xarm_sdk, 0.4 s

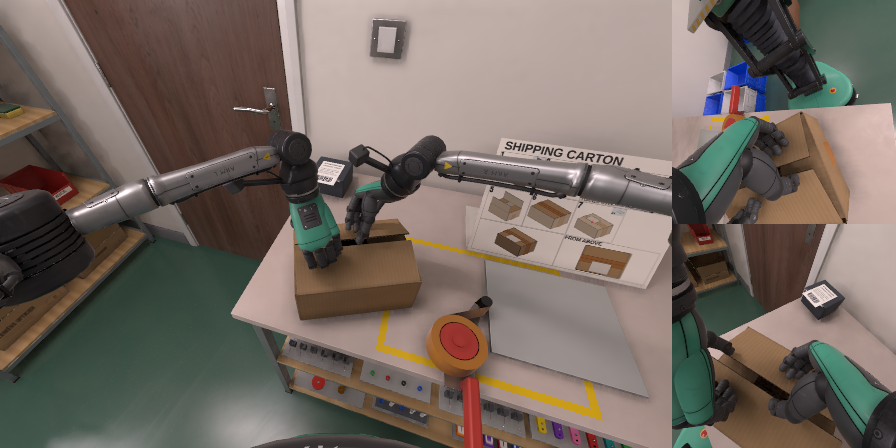R 494 -43 988, -37 29 -88, 92 26 -30, 40, tips 15 17 125, 21 76 125, 4 70 124, -13 78 122, -27 79 110. L 453 52 981, 34 0 -94, 88 35 32, 41, tips 15 -17 124, 21 -77 125, 4 -70 125, -12 -76 122, -27 -79 109. Base. Head 0 45. Camera 90 0 1433, 69 0 -72, 0 -100 0
right.set_servo_cartesian([494.2, -42.7, 987.9, -161.0, -21.3, 98.8])
right.set_gripper_position(358)
right.move_thumb(15.3, 17.4, 124.5)
right.move_index(20.8, 75.6, 125.3)
right.move_middle(4.3, 69.8, 124.3)
right.move_ring(-12.5, 78.0, 121.9)
right.move_little(-27.2, 78.9, 109.5)
left.set_servo_cartesian([452.7, 51.5, 980.8, 161.1, 7.0, 109.0])
left.set_gripper_position(362)
left.move_thumb(15.3, -17.5, 124.0)
left.move_index(21.2, -77.3, 125.2)
left.move_middle(3.5, -69.5, 124.5)
left.move_ring(-12.2, -76.4, 121.7)
left.move_little(-27.4, -78.8, 109.4)
base.move(0.0, 0.0, 0.0)
head.move(0.0, 45.0)

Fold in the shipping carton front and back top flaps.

right.set_servo_cartesian([483.9, -43.6, 966.1, -163.3, -21.5, 98.8])
right.set_gripper_position(384)
right.move_thumb(15.4, 17.3, 124.5)
right.move_index(21.4, 75.5, 125.3)
right.move_middle(4.3, 75.9, 125.1)
right.move_ring(-12.5, 73.2, 121.0)
right.move_little(-27.4, 79.4, 109.1)
left.set_servo_cartesian([461.0, 53.3, 957.1, 169.5, 5.7, 111.9])
left.set_gripper_position(385)
left.move_thumb(15.4, -17.4, 124.0)
left.move_index(20.9, -75.5, 125.1)
left.move_middle(3.5, -75.6, 125.0)
left.move_ring(-12.2, -76.7, 120.9)
left.move_little(-27.3, -78.6, 109.4)
